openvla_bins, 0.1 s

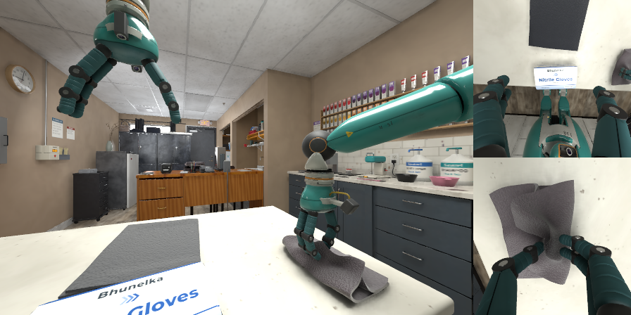R 189 208 362, 0 100 0, -93 0 -37, 22, tips 0 -20 146, 12 19 147, -12 19 147. L -183 -78 266, 0 100 0, 94 0 33, 126, tips 0 75 145, 12 -74 147, -12 -74 147. Head -20 0. Camera 1104, 0 -100 0

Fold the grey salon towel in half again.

128 128 128 128 128 128 7 128 129 128 128 127 128 128 127 128 128 128 128 128 128 128 255 128 128 128 128 128 128 128 128 128 128 128
